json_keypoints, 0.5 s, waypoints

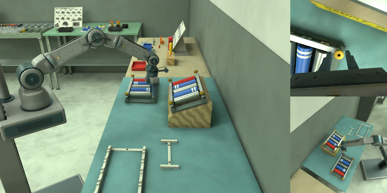R 724 -85 918, 0 0 -100, -20 -98 0, 36. Base. Camera -36 -1312 1637, 44 77 -46, 86 -51 -3
{"arm": {"points": [724.3, -85.0, 1037.8, 729.7, -57.4, 917.8, 718.3, -112.2, 917.8]}, "base": [0.0, 0.0, 0.000]}

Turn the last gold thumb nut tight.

{"arm": {"points": [724.3, -84.4, 1037.0, 700.7, -69.0, 917.1, 747.6, -99.6, 917.0]}}
